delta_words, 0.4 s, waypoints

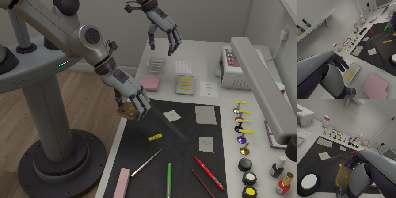R -52 562 649, 4 100 6, 86 0 -51, 70, tips 17 8 137, 26 94 138, 6 95 138, -16 93 134. L 53 505 927, 0 100 0, -86 0 51, 60, tips 17 -13 137, 26 -90 138, 6 -90 137, -15 -90 134. Camera 660, 0 63 78, 100 0 0

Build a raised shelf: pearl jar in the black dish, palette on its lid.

R right 7 down 10 away 82 tipaway 0 close 15t500509500i500495500m500497500r500499500 L right 0 open 1t500500500i500500500r500500500
